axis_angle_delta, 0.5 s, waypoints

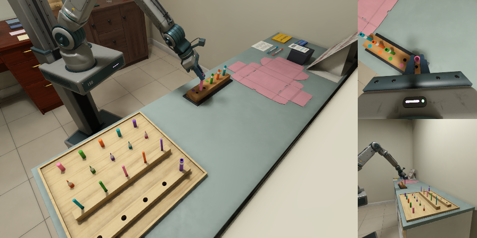R 704 150 151, 58 17 -80, 29 -96 0, 12. Camera 942 -566 657, -30 61 -73, 89 46 2

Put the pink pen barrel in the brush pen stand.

position: -0.2 6.0 -1.6; rotation: 0.07 0.01 1.00 1.5; gripper: 0.0
